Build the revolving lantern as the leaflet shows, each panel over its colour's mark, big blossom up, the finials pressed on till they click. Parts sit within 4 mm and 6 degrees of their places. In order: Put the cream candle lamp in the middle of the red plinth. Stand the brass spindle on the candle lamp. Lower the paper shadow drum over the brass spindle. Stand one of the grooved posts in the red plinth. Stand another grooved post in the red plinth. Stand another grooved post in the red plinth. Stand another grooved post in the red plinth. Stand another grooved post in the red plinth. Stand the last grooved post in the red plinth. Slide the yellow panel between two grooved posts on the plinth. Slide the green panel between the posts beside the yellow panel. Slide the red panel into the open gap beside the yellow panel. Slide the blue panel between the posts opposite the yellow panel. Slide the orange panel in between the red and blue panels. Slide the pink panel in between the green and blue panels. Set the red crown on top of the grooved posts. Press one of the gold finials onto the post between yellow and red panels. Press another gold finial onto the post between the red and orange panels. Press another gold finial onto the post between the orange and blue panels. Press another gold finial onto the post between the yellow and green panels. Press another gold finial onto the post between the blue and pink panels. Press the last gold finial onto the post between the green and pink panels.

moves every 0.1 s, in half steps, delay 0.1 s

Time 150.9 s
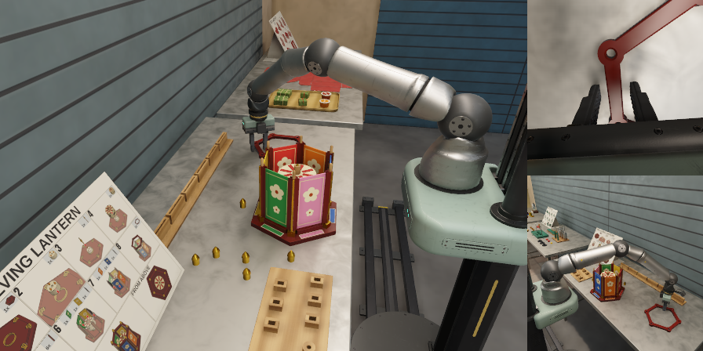C531 R499671586499600497597501525021e544569521

hold
R500498500
R500480500e496492493
R500462500
R499452499
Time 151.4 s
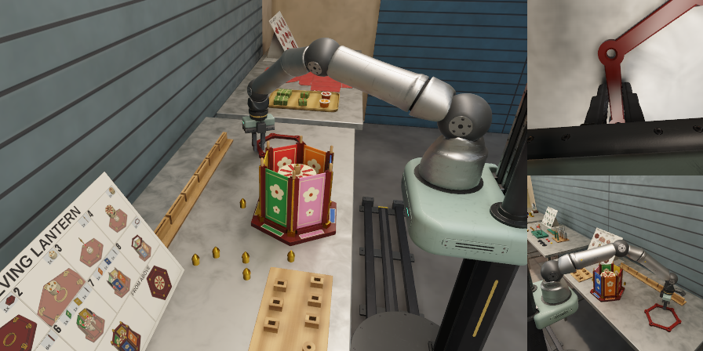C531 R499669586499600497597502525017e543569521

R500456500
R501474499
hold
hold
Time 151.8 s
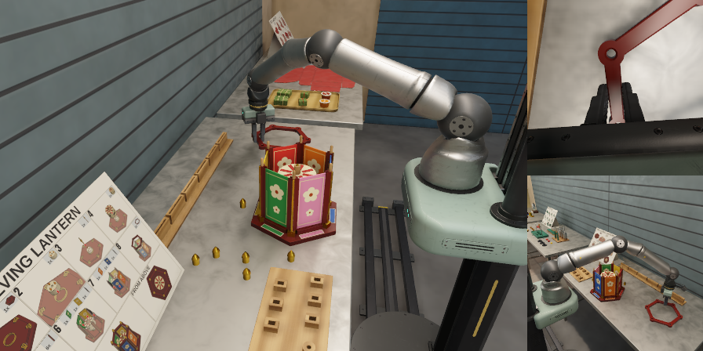C531 R499661586499600497597502525017e544563519

hold
R500478492499502499500
R500456479499504499500
R502432460501506499500
